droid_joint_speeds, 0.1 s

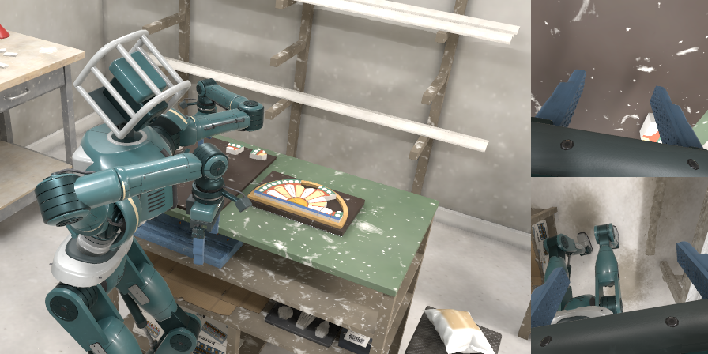R joints -9 128 37 118 -45 91 -136, 322 -265 1137, 0 0 -100, 0 -100 0, 110. L joints 90 43 93 94 90 87 36, 53 673 901, 0 0 -100, 11 99 0, 68. Torso joints 354. Base. Camera 606 -1356 1965, -13 86 -50, 98 20 8

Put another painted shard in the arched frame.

[0.00, 0.00, 0.00, 0.00, 0.00, 0.00, 0.00, 0.00, 0.03, 0.83, 0.00, -0.57, -0.06, 0.04, 0.93, 0.39, 0.000, 0.000, 0.000, 0.00]
